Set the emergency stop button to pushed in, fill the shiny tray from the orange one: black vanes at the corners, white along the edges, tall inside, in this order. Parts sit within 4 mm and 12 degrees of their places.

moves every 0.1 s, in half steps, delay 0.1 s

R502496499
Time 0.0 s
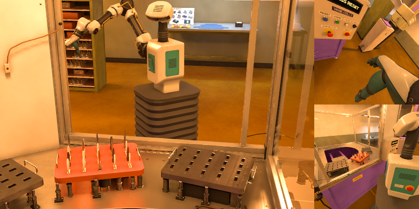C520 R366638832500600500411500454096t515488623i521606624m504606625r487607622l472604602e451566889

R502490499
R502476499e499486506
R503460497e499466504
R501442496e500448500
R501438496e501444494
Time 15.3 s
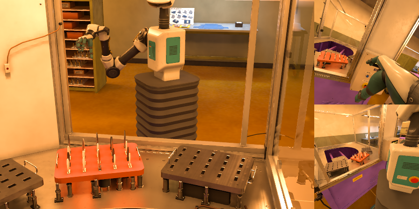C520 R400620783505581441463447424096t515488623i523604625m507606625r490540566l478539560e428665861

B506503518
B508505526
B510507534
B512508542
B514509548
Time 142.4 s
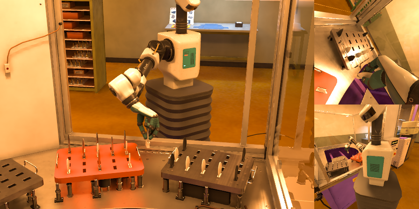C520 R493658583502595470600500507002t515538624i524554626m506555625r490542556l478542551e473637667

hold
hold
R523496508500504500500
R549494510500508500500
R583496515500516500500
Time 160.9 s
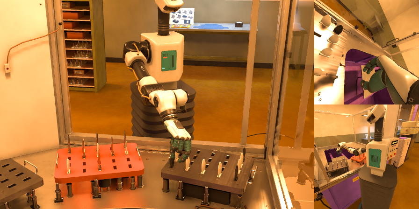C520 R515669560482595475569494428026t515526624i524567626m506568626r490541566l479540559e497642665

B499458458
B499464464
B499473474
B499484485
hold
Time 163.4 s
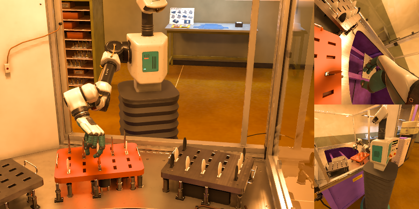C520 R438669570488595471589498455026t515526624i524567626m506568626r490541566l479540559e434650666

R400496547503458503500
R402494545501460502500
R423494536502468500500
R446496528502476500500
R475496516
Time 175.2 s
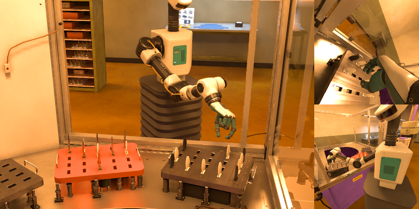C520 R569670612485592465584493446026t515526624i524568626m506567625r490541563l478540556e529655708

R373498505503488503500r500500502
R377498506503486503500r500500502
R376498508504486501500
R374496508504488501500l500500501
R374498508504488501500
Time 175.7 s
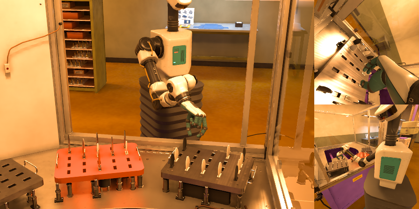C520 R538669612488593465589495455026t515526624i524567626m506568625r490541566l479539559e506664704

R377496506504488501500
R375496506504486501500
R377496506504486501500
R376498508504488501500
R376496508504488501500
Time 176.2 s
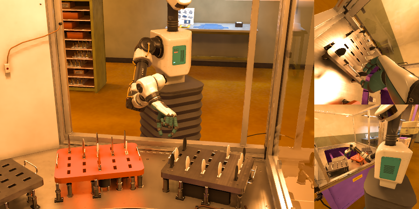C520 R508669613491594467594497465026t515526624i524567626m506568625r490541566l478539560e473664701

R377496506502488500500
R377496506502488500500
R377496506502488500500
R377496506504486501500
R377496506504486501500
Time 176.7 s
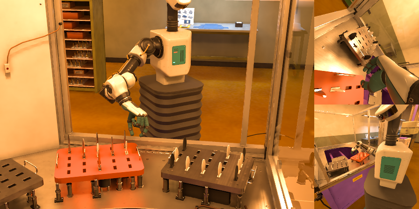C520 R477669614493594468597498475026t515526624i524567626m506568625r490541566l478539560e442651706

R379496507504488501500
R377496506502488500500
R381496505502488500500
R403496507502490500500
R435496506504492501500
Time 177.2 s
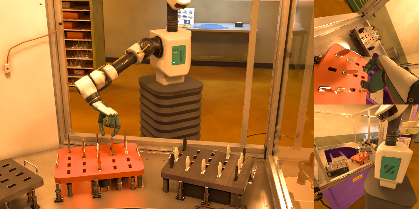C520 R447669615496595469599499486026t515526624i524567626m506568625r490541566l478539560e430637708

R466496506
hold
hold
hold
hold
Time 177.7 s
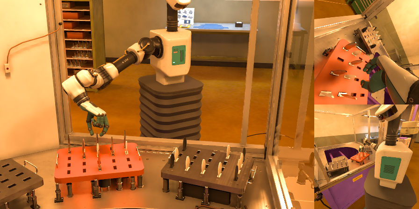C520 R438669615497596471599500489026t515526624i524567626m506568625r490541566l478539560e432635705

R501518502t500505500i500494500m500495500
R501544502
R503578503t500505500i500494500m500494500
R503594503t500504500i500494500m500494500
R503582503t500504500i500494500m500494500
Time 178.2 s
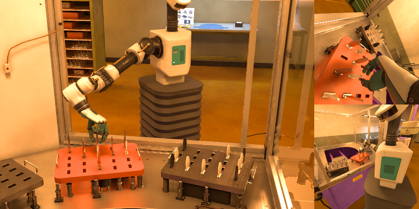C520 R438680615497596471599500489015t515531624i524561626m506562626r490541566l478539560e433638705

R503556505t500504500i500494500m500494500
R503524505498500501500t500504500i500494500m500494500
Rt500505500i500494500m500494500
Rt500501500m500499500
Rt501506498i499497498m499497498r500500499l501500499
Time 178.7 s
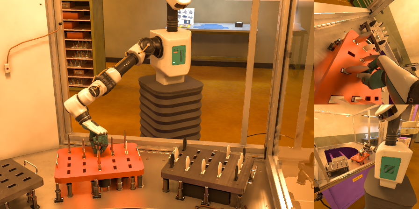C520 R438690615497595470599500489004t515535625i524554627m507554627r490541566l478539560e436642706

Rt501512495i498495497m499495496r500500497l501500497
Rt502516494i498494497m499493496
Rr500500497
Ri498492497m500493497r500500497l501501497
hold
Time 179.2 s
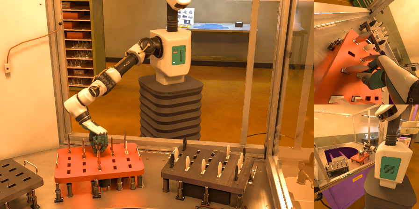C520 R438691615497595470599500489002t515537624i524554626m506554625r490541563l479539557e436642706

R501494504r500500497
R501490504r500500497l500500498
R501482504
R501464504r500501497l500500498
R501444504
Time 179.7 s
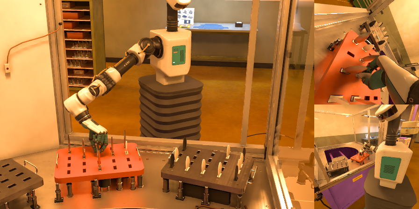C520 R438689615497595470599500489002t515537624i524553626m507554625r490540559l479540553e435642706

R503412505
R507388506r500501498l500501499
R523378506500502500500
R546388505500506500500
R581420506500510498500
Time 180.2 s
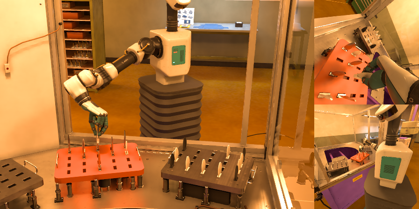C520 R440666615496595470599500488002t515537624i524553626m507554625r490542556l478541551e431635706

R608454506500512498500r500501499l500501499
R624484507500512498500
R629492506499514498500
R629498506499514498500
R627496505499514498500
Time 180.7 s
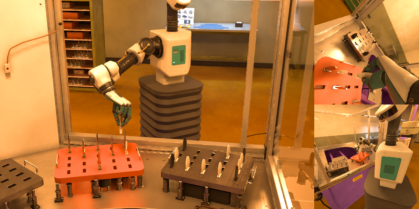C520 R467658616494595471597499478002t515537624i524553626m507554625r490543556l478542550e434640706

R627496505499514498500
R629496506498514500500
R629496506498514500500
R629496506500514500500
R628496507500514498500
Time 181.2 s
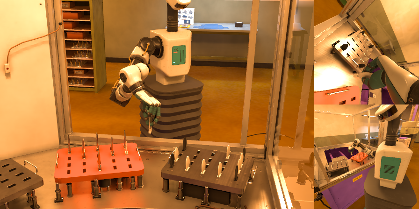C520 R498658617492595471594498466002t515537624i524553626m507554625r490543556l478542550e457655700

R626496507498514500500
R626496507498514500500
R626496507498514500500
R628496507498514500500
R626496507498514500500
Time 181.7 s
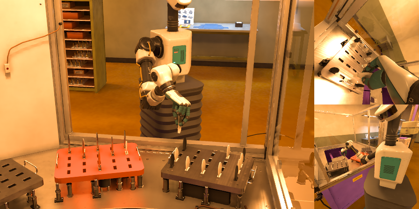C520 R529659618490595472589496455002t515537624i524553626m507554625r490543556l478542550e494662699

R626496507498514500500
R622502506498514500500
R610524505498514500500
R590550504498512500500
R555576503
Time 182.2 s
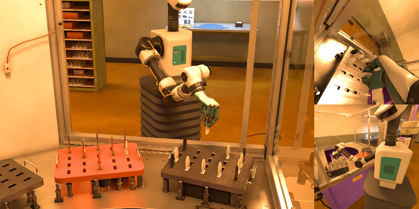C520 R558662619487595473583496445002t515537624i524553626m507554625r490543556l478542550e523657706

R526590504
R505584503t501513496
R499562504
R499532504
R501510502500500500500
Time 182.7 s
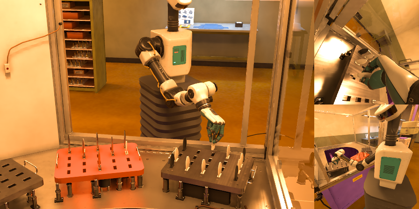C520 R563680619486595473582495443002t515537624i524553626m507554625r490543556l478542550e525663713

hold
hold
hold
R500504502499500498500
R498512500497502497500
R498516500497502497500
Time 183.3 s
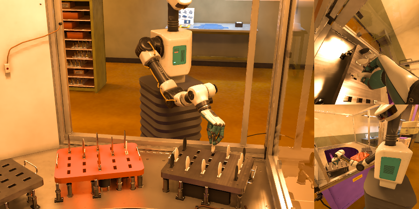C520 R563682619487595473582495443002t515537624i524553626m507554625r490543556l478542550e525664713

R500514498
R502512499
R500510498
R500506500
R500504502
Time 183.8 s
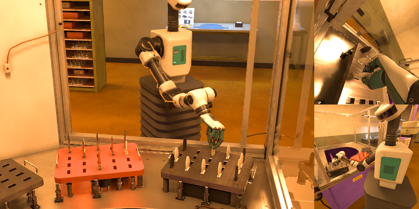C520 R563686617488595472582493443002t515537624i524553626m507554625r490543556l478542550e524665714

hold
hold
hold
R501506504
R501516504
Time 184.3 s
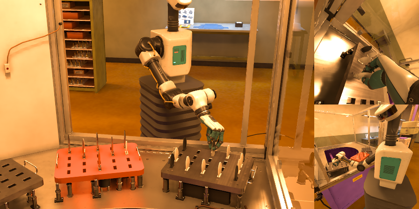C520 R563687617488595471582493443002t515537624i524553626m507554625r490543556l478542550e523665714

R501520504
R501510502
R501502502
hold
hold
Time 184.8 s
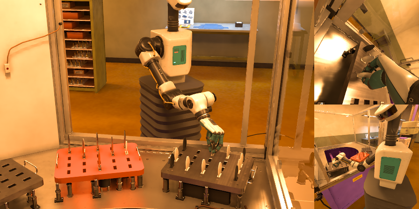C520 R563691617488595471582493443002t515537624i524553626m507554625r490543556l478542550e523666715

Rt500507498i499496499m499496498
R501496502t501500500i500499500m500499500
R504494501t500498500i500502500m500502500
R504490501t500496500i500504500m500504500
R504474501t500490499i500513499m500512499r500499502l500499501
R501454502t500489500i500514500m500512500r500498506l500499503
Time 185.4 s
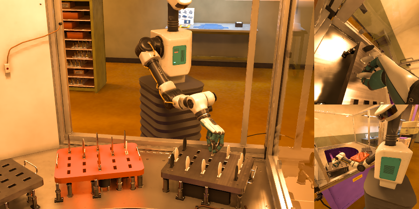C520 R563690617488595471582493443008t515534624i524556626m507557626r490543556l478542550e523666715

R499422504t500494500i500510500r500499504l501498506
R491404504i500503500m500503500r500497504l501499504
R462408505500494500500r500499505
R426434506501488502500l500500502
R399464508501484502500
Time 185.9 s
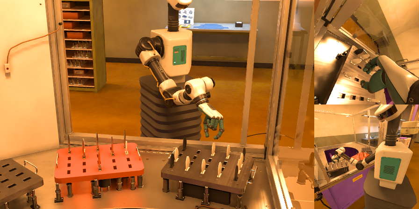C520 R559672617488595471583493445026t515526624i524567626m507567625r490539563l479540556e524662711

R387484507501484502500r500500502
R383496508501482502500l500500502
R383498508501482502500r500500501
R384498510503482503500
R382498510503482503500l501500501
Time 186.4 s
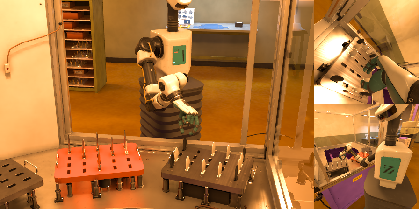C520 R531669618491595470590495457026t515526624i524567626m507567625r490540566l478539559e501667705

R385498508501482502500
R383496508501482502500
R385496508502482500500
R385496508502482500500
R385496508501482502500
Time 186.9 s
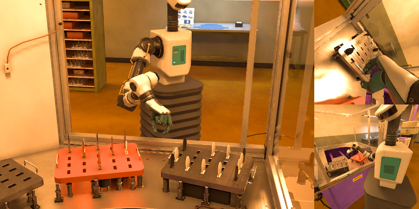C520 R502669620493595470596498472026t515526624i524567626m507567625r490540566l479539559e465664704

R385496508501482502500
R387496507501482502500
R391496508502484500500
R412496507502488500500
R439496505500490500500
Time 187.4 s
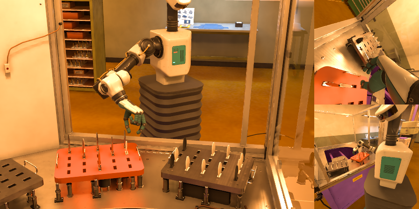C520 R474669621496595470599500486026t515526624i524567626m507567625r490540566l479539559e436648709

R470496503
hold
hold
hold
hold
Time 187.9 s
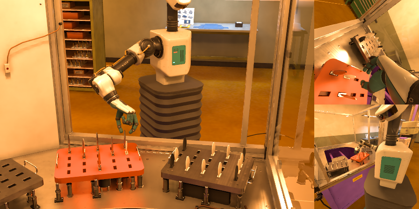C520 R468669621497595470599500489026t515526624i524567626m507567625r490540566l479539559e430642711

R501518502t500504500i500495500m500495500
R501544504
R501578504t500504500i500494500m500495500
R501594502t500504500i500494500m500495500
R502584500i500494500m500495500
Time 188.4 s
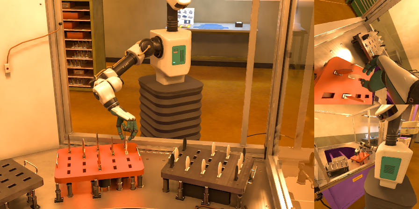C520 R468680621497595470599500489017t515530624i524562626m507562625r490540566l479539559e431645712

R504556501t500504500i500494500m500495500
R501526502t500504500i500494500m500495500
Rt500504500i500494500m500495500
Rt500504500i500495499m500495500
Rt500501500i499498499m500499500
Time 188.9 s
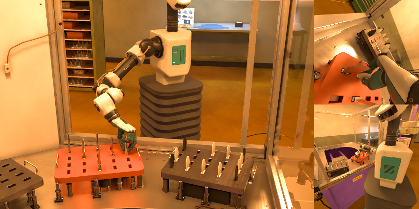C520 R468690621497595470599500489005t515535624i524553626m507555626r490540566l479539559e434651713

Rt501507498i499497498m499498498r500500499l500500499
Rt501513496i498495498m499496497r500500497l500500497
Rt502515495i498493498m499494497
Ri498493497m500494497r500500497
Ri498491497m500493497r500500497l501500498
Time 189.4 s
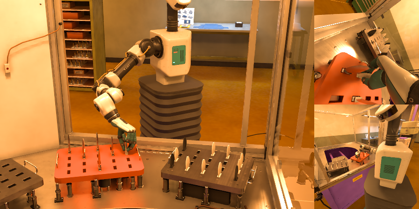C520 R468691621497595470599500489002t515537624i524553626m506554625r490540563l479540557e434651714

Rl501501498
R501490502r500500497l500501498
R501482502r500500497l500500498
R501466502
R501450502t501514495r500501497l500501498
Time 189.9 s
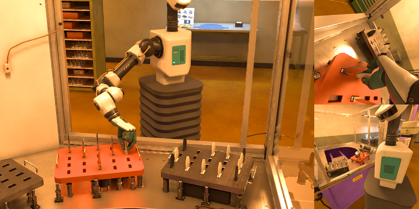C520 R468689621497595470599500489002t515536624i524552626m507554625r491540559l479540554e434651713

R501420502
R505398503
R516384504502502500500r499501499l500501499
R534390504502506500500
R565414504500512500500
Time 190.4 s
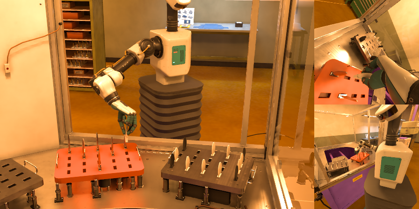C520 R470668621497596471599500488002t515536624i524552626m507554625r490541557l478542552e431643711

R596446505498516500500r500502499
R614474506499520498500
R620488507499520498500
R622494508499522498500
R622496508498522500500
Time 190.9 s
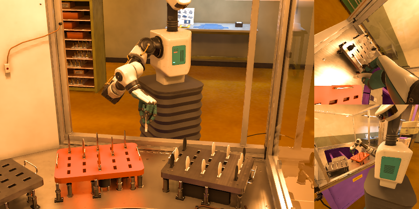C520 R494658622494595471597498474002t515536624i524552626m507554625r490543556l478542551e447652704

R622496508500522500500
R620496507500520500500
R619496509499520498500
R619498509498522500500
R617500509498522500500
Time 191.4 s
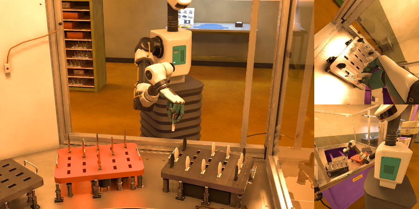C520 R523658624490596472590497457002t514536624i524552626m507554625r490543556l478542551e486665701

R613506508498520500500
R597530508498518500500
R577556507498514500500
R544578505
R518586502t503514495
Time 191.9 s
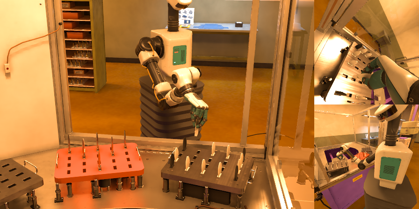C520 R547666625487595473583496444002t514537624i524552626m507554625r490543556l478542551e516666710

R504574501
R501558502
R501530504
hold
hold
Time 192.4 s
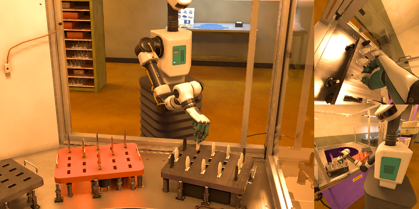C520 R547681625487595473583496444002t514537624i524552626m507554625r490543556l478542551e515672717

hold
R501496502
R501498502498504500500
R501500502496506499500
R503502503492508498500t504514496
R504504501492508500500
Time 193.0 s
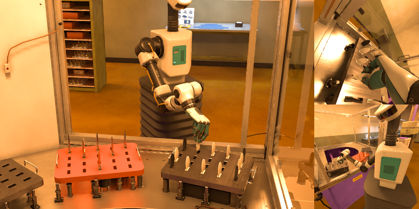C520 R548682625486595472581494442002t514537624i524552626m507554625r490543556l478542551e515672718

R504506501494508500500
R502508499
R500510498498502500500
R500510498
R500508500
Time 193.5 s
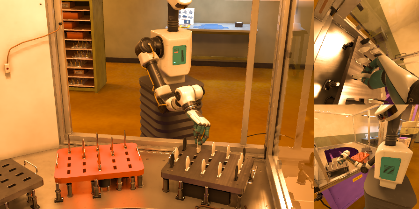C520 R548684624485594469578492438002t515537624i524552626m507554625r490543556l478542551e516674720

R501508502
hold
hold
R501496502
R501486502500500500500
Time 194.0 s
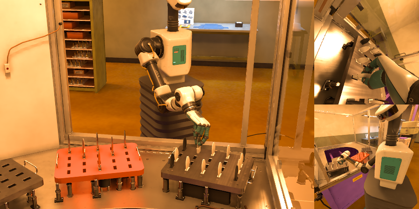C520 R548685624486594468578491438001t515537624i524552626m507554625r490543556l478542551e516674720

R503484505
R504484509
hold
hold
R501496504
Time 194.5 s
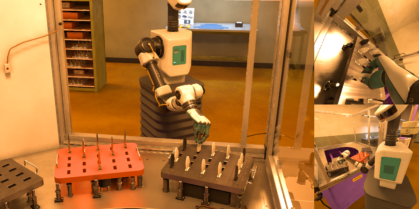C520 R548683625486594468578491438002t515536624i524552626m507554625r490543556l478542551e517674721

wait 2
R500496502503498503500
R500496500505496505500
R499500498
R500508498501498502500
R500510498
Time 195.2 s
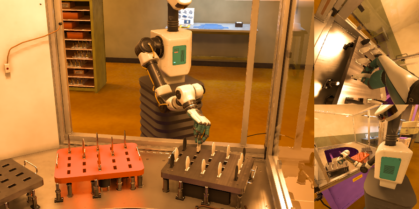C520 R548683624484594470580494440002t515536624i524552626m507554625r490543556l478542551e517673719

R500510498
R500506500
R501504502t504514494
hold
R501498502
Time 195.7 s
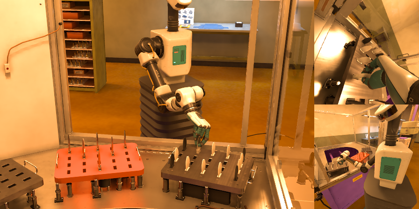C520 R548686623484594471580495440002t515537624i524552626m507554625r490543556l478542551e516673719

hold
hold
R501506504
R501516504
R501518504
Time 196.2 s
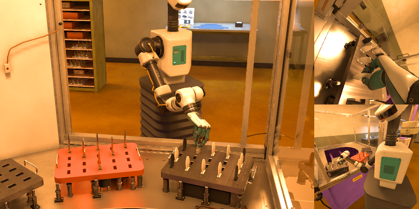C520 R548687623484594471580495440002t515536624i524552626m507554625r490543556l478542551e516673719

R501510502
R501504502
hold
hold
R501498502t502507498i499496498m499497499
